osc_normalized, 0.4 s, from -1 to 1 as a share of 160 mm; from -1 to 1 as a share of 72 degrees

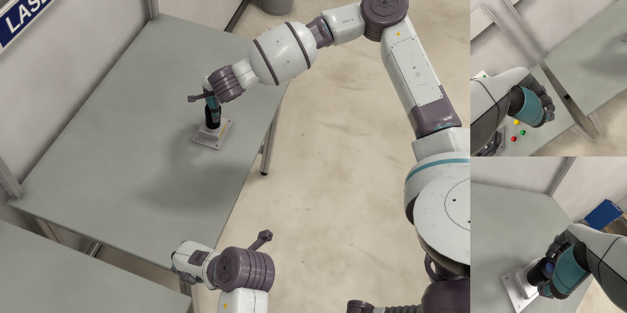R 751 -473 118, -3 0 -100, 45 -89 -1, 58, tips 21 19 153, 30 97 155, 6 97 154. L 618 111 233, 1 -1 -100, -98 22 -1, 0, tips 21 -51 153, 30 -66 154, 6 -64 154. Camera 479 464 1243, 11 -56 -82, -97 -25 4

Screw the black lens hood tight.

[-0.004, 0.004, -0.002, 0.006, -0.003, 0.557, 0.03, 0.000, 0.000, 0.000, 0.000, 0.000, 0.000, 0.000, 0.000, 0.000, 0.000, 0.001, 0.000, 0.000, 0.000, 0.000, 1.00, 0.000, 0.000, 0.000, 0.000, 0.000, 0.000, 0.000, 0.000, 0.000]
